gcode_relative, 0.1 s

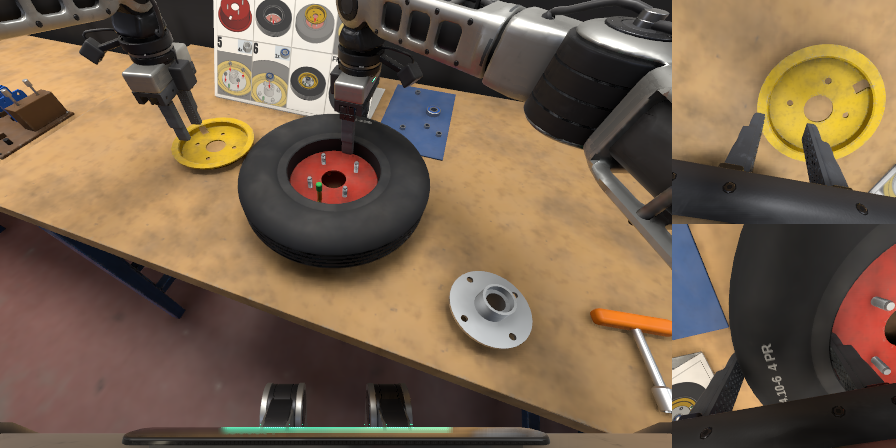R 569 -37 76, 0 1 -100, -94 34 0, 79. L 573 278 90, 0 0 -100, 99 -14 0, 40. Base. Head 0 54. Camera 114 0 406, 59 0 -81, 0 -100 0

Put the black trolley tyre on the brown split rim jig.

T1 G91 G1 X0.0 Y0.0 Z0.0 A0.0 B0.0 C0.0 S69.4
